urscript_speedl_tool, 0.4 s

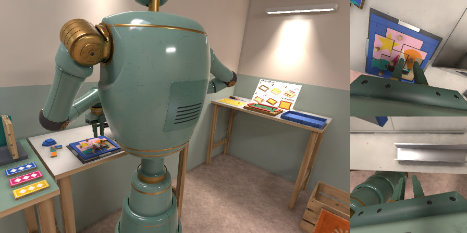R -5 445 1116, -23 97 13, 50 0 87, 20. L -362 451 967, 0 100 0, 61 0 80, 26. Base. Camera 516, 2 32 95, 100 -8 0

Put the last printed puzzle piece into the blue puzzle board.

speedl(in_tool([0.000, 0.000, 0.000, 0.00, 0.00, 0.00]), a=5) # right
rq_move(209) # right
speedl(in_tool([0.060, -0.114, -0.012, -0.01, 0.01, -0.67]), a=5) # left
rq_move(196) # left
set_base([0.000, 0.000, 0.000])
